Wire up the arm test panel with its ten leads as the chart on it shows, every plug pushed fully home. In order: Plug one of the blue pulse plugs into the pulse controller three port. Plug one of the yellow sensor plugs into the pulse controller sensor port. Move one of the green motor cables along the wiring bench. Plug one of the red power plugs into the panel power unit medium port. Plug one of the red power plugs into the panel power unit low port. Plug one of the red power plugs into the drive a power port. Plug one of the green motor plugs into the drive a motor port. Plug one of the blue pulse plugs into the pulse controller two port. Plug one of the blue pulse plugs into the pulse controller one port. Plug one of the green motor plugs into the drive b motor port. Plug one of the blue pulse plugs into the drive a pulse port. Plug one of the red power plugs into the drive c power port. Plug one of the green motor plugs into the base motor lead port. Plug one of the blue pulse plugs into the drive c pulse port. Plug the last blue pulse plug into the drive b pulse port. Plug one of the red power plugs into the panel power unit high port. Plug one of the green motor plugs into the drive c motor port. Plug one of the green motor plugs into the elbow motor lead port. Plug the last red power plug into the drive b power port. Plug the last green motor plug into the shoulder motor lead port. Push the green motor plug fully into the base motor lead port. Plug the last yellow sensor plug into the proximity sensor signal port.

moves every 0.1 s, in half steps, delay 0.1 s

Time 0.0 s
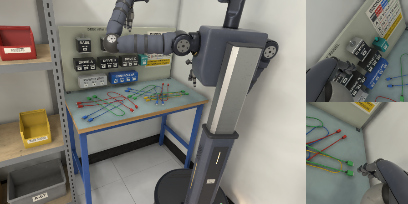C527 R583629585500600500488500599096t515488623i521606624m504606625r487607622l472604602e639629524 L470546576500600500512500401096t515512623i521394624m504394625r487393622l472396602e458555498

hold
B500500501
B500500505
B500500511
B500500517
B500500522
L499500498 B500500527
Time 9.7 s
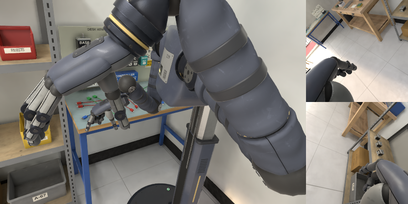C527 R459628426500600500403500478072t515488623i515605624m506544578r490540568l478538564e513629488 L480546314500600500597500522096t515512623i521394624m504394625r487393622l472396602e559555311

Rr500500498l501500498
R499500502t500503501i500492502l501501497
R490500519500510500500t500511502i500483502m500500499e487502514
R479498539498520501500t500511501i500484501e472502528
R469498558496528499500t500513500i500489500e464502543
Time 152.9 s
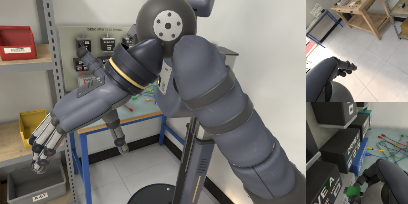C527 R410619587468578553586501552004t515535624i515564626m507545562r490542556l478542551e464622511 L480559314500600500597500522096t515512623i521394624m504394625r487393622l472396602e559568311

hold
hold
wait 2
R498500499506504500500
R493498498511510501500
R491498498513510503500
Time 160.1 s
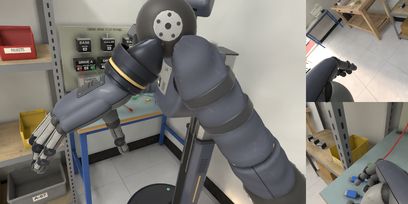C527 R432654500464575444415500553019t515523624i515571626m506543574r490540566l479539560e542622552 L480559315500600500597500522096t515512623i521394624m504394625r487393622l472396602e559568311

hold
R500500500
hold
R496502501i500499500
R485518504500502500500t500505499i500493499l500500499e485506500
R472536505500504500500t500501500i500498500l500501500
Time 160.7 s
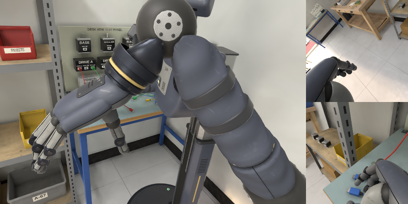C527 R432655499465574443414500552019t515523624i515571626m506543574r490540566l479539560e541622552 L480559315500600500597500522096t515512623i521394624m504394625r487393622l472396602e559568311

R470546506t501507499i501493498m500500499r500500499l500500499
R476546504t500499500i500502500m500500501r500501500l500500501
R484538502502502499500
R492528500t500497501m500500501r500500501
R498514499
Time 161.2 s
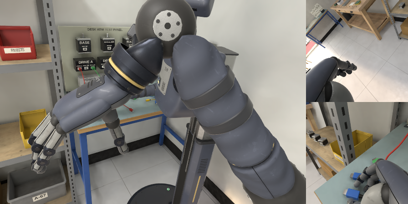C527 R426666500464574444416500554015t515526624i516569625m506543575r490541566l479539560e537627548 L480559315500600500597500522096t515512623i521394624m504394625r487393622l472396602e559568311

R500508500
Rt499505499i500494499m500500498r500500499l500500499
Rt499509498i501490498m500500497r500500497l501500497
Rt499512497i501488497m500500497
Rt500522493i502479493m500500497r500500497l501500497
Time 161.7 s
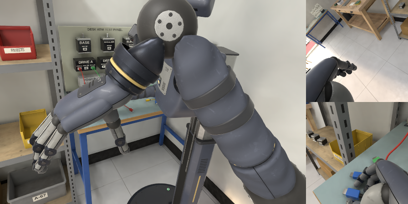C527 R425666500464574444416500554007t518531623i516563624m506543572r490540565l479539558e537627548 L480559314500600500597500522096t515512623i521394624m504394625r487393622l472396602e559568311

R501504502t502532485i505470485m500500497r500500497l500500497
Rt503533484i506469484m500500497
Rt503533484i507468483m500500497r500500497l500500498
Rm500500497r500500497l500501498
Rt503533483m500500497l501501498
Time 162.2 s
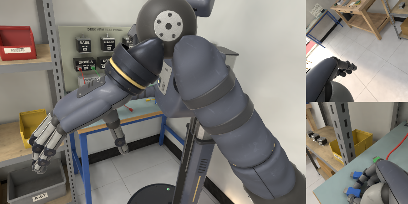C527 R425667500464574444416499554002t517534623i516560623m506543568r491540560l479539555e537627548 L480559314500600500597500522096t515512623i521394624m504394625r487393622l472396602e559568311

Rm500500497r499501497l500501498
R502504501499500498500
Rm500501498l500501498
hold
Ri507468482m500501498r500502499l500501499
hold
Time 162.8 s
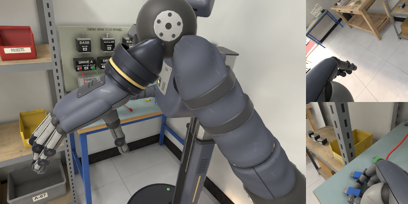C527 R425666500464574443416500554002t517535623i516560623m507545563r490542556l478542551e537627548 L480559314500600500597500522096t515512623i521394624m504394625r487393622l472396602e559568311

hold
R503480503500508500500
R508458506499516498500
R520446522500524500500t502530486i506470485r500501499
R536450542502530499500t500523491i504477490m500501499l500501499e553498474
R553468563500534500500t500515495i503484495r500501498e573486471
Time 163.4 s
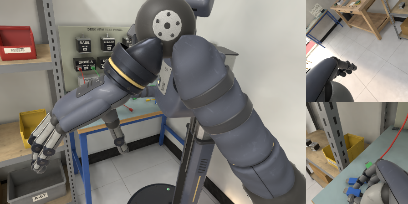C527 R429657505456575450426500567003t517535623i517560624m507545562r490543556l478542551e544628543 L480559314500600500597500522096t515512623i521394624m504394625r487393622l472396602e559568311

R563486577500536500500t500518493i503480492r500501499e586480465
R569498581501536498500t502523490i501477489e586476459
R567500582501536498500t503527488i503473487m500500501r500500501l500499501e579474455
R563500585502536499500t505530486i502470484e569466472
R561500585500536500500t508533483i500468481e558458491
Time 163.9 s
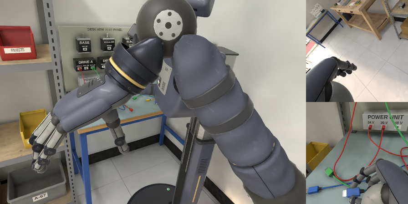C527 R446655528443575468452500588003t512535623i518559624m507546562r490543556l478542551e566620534 L480559314500600500597500522096t515512623i521394624m504394625r487393622l472396602e559568311

R563498585500536500500t510533483l501500500e550452503
R566498586499536498500t509534482i506468482e549456491
R568500586501536498500e547466473
R569500583502536499500e542472462
R569500581502536499500
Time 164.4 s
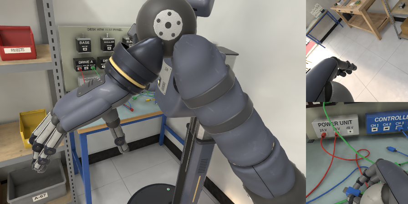C527 R464654552436576489483500599003t521535623i516559624m507546562r490543556l478542551e579609530 L480559315500600500597500522096t515512623i521394624m504394625r487393622l472396602e559568311

R562502581499536498500t500530485i506471484
R552500580499536498500t498526488i505474487
R539496577501536498500t497523491i505477490e497510488
R520492569501538498500t496516494i503483493r499500499e478528502
R502490564499538498500t497520492i504479491e461544508
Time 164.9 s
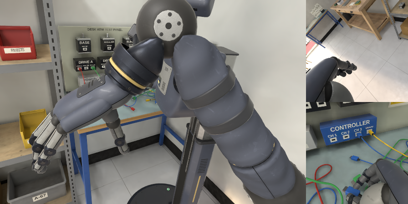C527 R476654574437577511517500599003t520534623i516560624m507546562r490543556l478542551e581610525 L480559315500600500597500522096t515512623i521394624m504394625r487393622l472396602e559568311

R489488554499538498500t498525489i505476488e445556512
R481486546499538498500t500529487i506472486e433562513
R477484545499538498500t500532484i506469483e421568506
R475484548499536498500t501533483i507467482
R476486550499536498500
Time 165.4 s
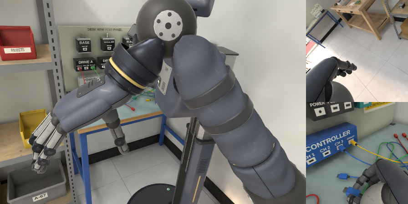C527 R472650588445578531550501587003t519534623i516559624m507546562r489543555l478542551e562626528 L480559314500600500597500522096t515512623i521394624m504394625r487393622l472396602e559568311

R476488552501538498500t499527488i505473487
R473492557499538498500t498519493i504480492m500500499l500501499e405532533
R470498561499536498500t497516494i503482493e405520539
R468508566499534498500t498512496i501486495e406512537
R468516568499530498500t501517494i501482492l500499501e412506533
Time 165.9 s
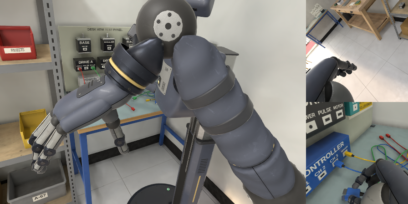C527 R465649605459579547576501565004t515534623i516560624m507546561r489543555l478543550e537633536 L480559315500600500597500522096t515512623i521394624m504394625r487393622l472396602e559568311

R471518557500524500500t503522491i504478490m500500501e428502527
R478514543500518500500t504526489i505475488r500500501
R486508526502510499500t504529487i505472486
R493504514502504499500t505528487i505473486l501500500
R496504507500502500500t504524490i504477489
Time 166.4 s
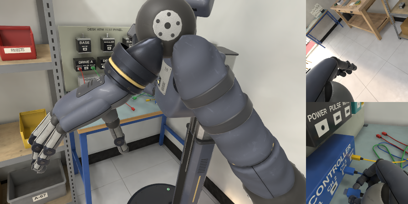C527 R460652615467579552584500554003t515534623i516559624m507546562r489543556l477542551e524633541 L480559315500600500597500522096t515512623i521394624m504394625r487393622l472396602e559568311

R496502507500502500500t503516494i503484493m500500499r500500499
R498500507500502500500t502513496i502487495
R499500502m500499500
Rm500500501
R500500500t502516495i502485495
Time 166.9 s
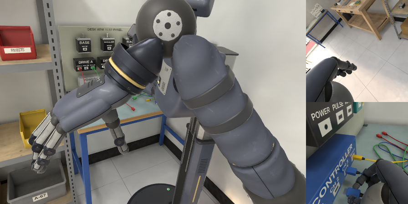C527 R460653616468579553585500552004t516533623i516560624m507545562r490543555l478542550e523633541 L480559315500600500597500522096t515512623i521394624m504394625r487393622l472396602e559568311

hold
hold
R500500500
hold
hold
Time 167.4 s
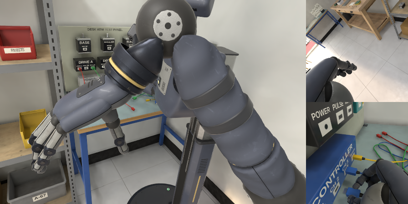C527 R459653616468579553585500552004t517534624i516560624m507545562r490543555l478542550e523633541 L480559315500600500597500522096t515512623i521394624m504394625r487393622l472396602e559568311

hold
hold
hold
hold
hold
hold
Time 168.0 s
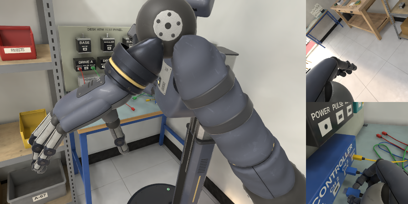C527 R459653616468579553585500552004t517534624i516560624m507545562r490543555l478542550e523633541 L480559315500600500597500522096t515512623i521394624m504394625r487393622l472396602e559568311

hold
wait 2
R494496500505508505500
R486494504510516506500
R484496510507512504500
R486496516
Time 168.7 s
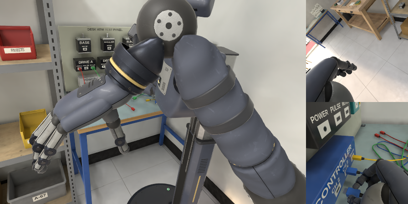C527 R458652617469575558589500546004t517534624i516560625m507545562r490543555l478542550e518634541 L480559314500600500597500522096t515512623i521394624m504394625r487393622l472396602e559568311

R492498517
R495500514
R496500509t503518494i502482493
Rt505522492i504478491
Rt506526489i505475488
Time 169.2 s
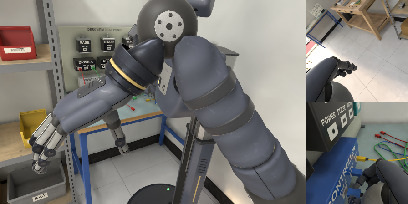C527 R456651620469575559589501546004t516534623i516560624m507545562r490543555l478542550e517633542 L480559314500600500597500522096t515512623i521394624m504394625r487393622l472396602e559568311

Rt505528487i503470485
Rt503529485i497473485
Rt505524488i502474486
Rt504525487i504473485
Rt505529484i506470482
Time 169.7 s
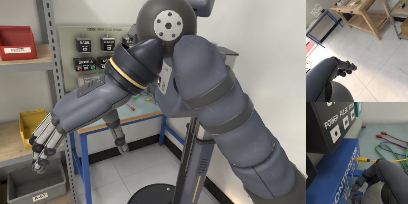C527 R456651621469574559589501546000t515541622i517555623m507545563r490543555l478542550e516633542 L480559314500600500597500522096t515512623i521394624m504394625r487393622l472396602e559568311

R497506497498502499500
R492506500498504499500
R488506503500506500500
R487508505500506500500
R484508510
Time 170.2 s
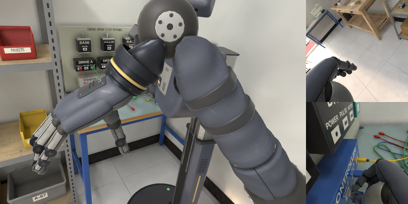C527 R456650621472575561591500541000t513542621i516556624m507545563r490543555l478542550e513632543 L481559314500600500597500522096t515512623i521394624m504394625r487393622l472396602e559568311

R483508513498500501500
R481510515498502501500e487492512
R481510515501506502500
R481512513501508502500
R481512513498510501500
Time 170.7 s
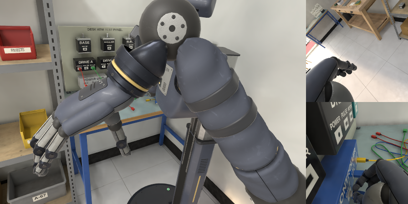C527 R455650622476575562593500536000t510543620i516558624m507546563r490543555l478542550e510631544 L481559314500600500597500522096t515512623i521394624m504394625r487393622l472396602e559568311

R481512513498510501500
hold
hold
R492514508501492502500
R499512502501484502500
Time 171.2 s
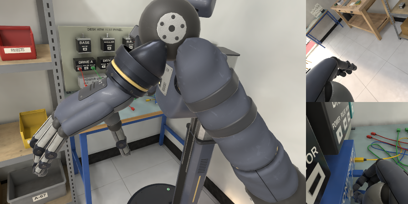C527 R454650622479575563595499533000t509544620i516559625m507546563r490543555l478542550e507631544 L481559314500600500597500522096t515512623i521394624m504394625r487393622l472396602e559568311

R503512497499482502500
R504510493499484502500
R502510493
R500508494498498501500
R497508497498502501500
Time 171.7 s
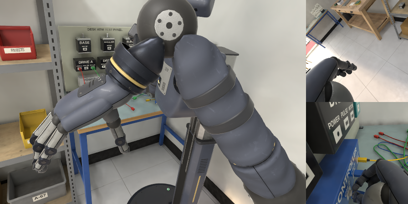C527 R455650621472574561591500542000t512543621i517558625m507546563r490543555l478542550e514632543 L480559315500600500597500522096t515512623i521394624m504394625r487393622l472396602e559568311

R494508502
R493508504
R492510508
R489510513
R488510518498500501500
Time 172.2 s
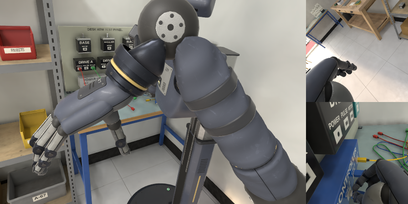C527 R455650621473574561591500540000t510543621i516558624m507546563r490543555l478542550e512632543 L481559314500600500597500522096t515512623i521394624m504394625r487393622l472396602e559568311

R486512518498504501500
R486512518498506501500
R486512516500508500500
R486512516500508500500
hold
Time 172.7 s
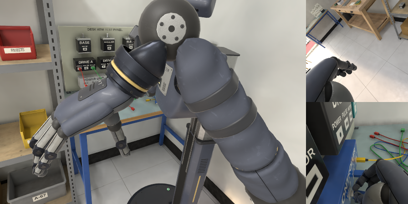C527 R454650622478575562594500534000t508544620i516558625m507546563r490543555l478542550e507631544 L481559313500600500597500522096t515512623i521394624m504394625r487393622l472396602e559568311

R489512515501500502500
R489512515
hold
hold
R501512498
R510512483e524508490
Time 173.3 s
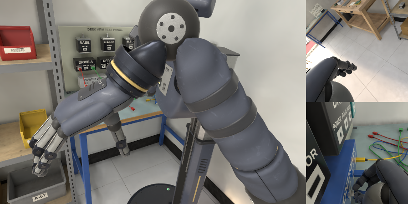C527 R454650622477575562594500534000t509544620i516558625m507546563r490543555l478542550e508631543 L480559314500600500597500522096t515512623i521394624m504394625r487393622l472396602e559568311

R510510483
R507504488
Rt508520489i505473485
Rt507513494i503480490m500500499r500501499l500501499
Rt506506497i502487494
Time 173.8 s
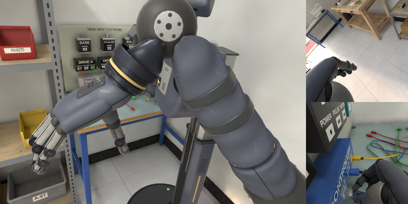C527 R456651619477575562594501534000t512542621i519556624m507546562r490543555l478542550e511632542 L480559314500600500597500522096t515512623i521394624m504394625r487393622l472396602e559568311

hold
Ri497490495r500500501l501499501
hold
hold
hold
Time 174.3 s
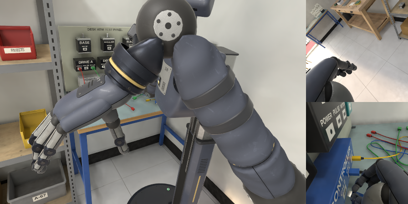C527 R456651619477575562594501534000t513539622i517555623m507545562r490544556l478542551e511632542 L480559314500600500597500522096t515512623i521394624m504394625r487393622l472396602e559568311

hold
hold
hold
hold
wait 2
R496512476500504500500
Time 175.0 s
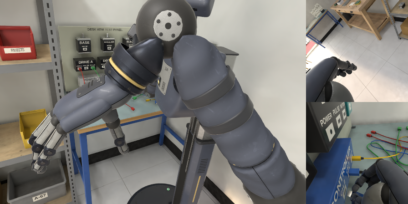C527 R456651619477575562594501534000t513539622i517555623m507545562r490544556l478542551e511632542 L480559314500600500597500522096t515512623i521394624m504394625r487393622l472396602e559568311

R490522453500510500500
R483528442500518500500e458518451
R475528444502526499500e434518437
R475528453500524500500e430510438
R481524466500518500500e444504451
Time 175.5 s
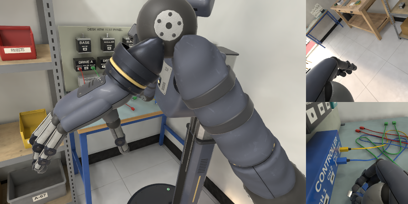C527 R452658607487575565598501519000t513539622i517555623m507545562r490544556l478542551e499636529 L480559314500600500597500522096t515512623i521394624m504394625r487393622l472396602e559568311

R491526488500512500500e462500464
R498528507e474500478
R498526515e482498486
R498524515e486496493
R497518513e492496500
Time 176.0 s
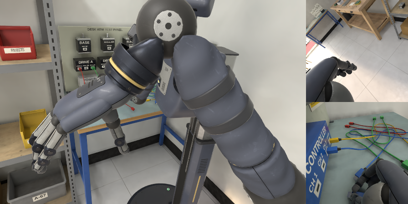C527 R450664606492575566599501512000t514539621i517556623m507545562r490544556l478542551e491636523 L480559314500600500597500522096t515512623i521394624m504394625r487393622l472396602e559567311

R499518513t503513495i502485493m500500501
R500518515t503517493i503481491
Rt504521491i504477489
R499520511t504524488i505474486
Rt505528486i506471484
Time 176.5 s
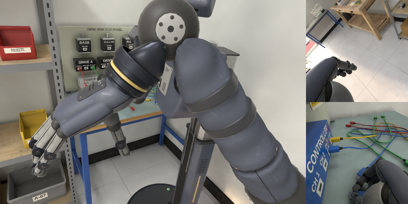C527 R450664607491574566599501512000t514540621i516556623m507545562r490544556l478542551e491635524 L481559313500600500597500522096t515512623i521394624m504394625r487393622l472396602e559568311

R497506505t505529484i506469482
R498504507
R498506507500500500500i506469481
hold
hold
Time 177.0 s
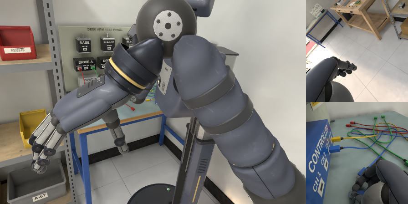C527 R450664607491575566599501512000t515541621i517557624m507545563r490544556l478542551e491635523 L480559314500600500597500522096t515512623i521394624m504394625r487393622l472396602e559568311

R500500500
hold
hold
hold
hold
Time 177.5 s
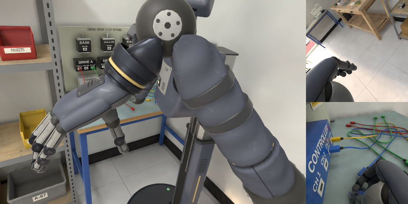C527 R450664607491575566599501512000t514541621i517556624m507545563r490544556l478542551e491636523 L480559315500600500597500522096t515512623i521394624m504394625r487393622l472396602e559568311

R499502502t505526487i506472484m500499501r500499500l500500501
Rt503512495i502486493m500500503r500499502l501498502
Rt501491502i499505500m500497507r500499505l501498504
Rt501481504i499514502m499499510r500498506l501498507
Rt501480503i499516502
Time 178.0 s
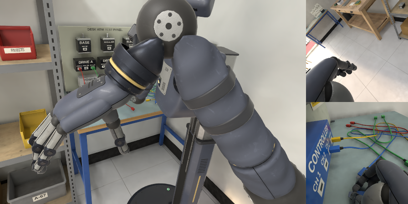C527 R449664607491575566599501512000t515539622i516557623m507543567r490542559l479540554e491635523 L480559314500600500597500522096t515512623i521394624m504394625r487393622l472396602e559568311

Rt500483502i499512502r500500502
Rt500495500i500503500m500500502r500500502l500500502
Rt500501500r500500502
Ri500499500r500500502
Rr500500502
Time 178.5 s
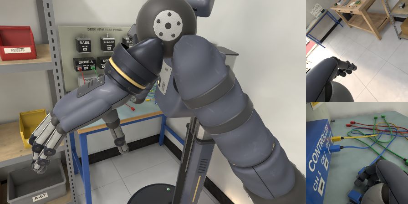C527 R449664607491575566599501512020t516522625i516571626m506543574r490541565l478539559e491635523 L480559314500600500597500522096t515512623i521394624m504394625r487393622l472396602e559568311

hold
Rr500499501
R502498499r500499501
hold
R501492496499500498500
R500482492
R500480492
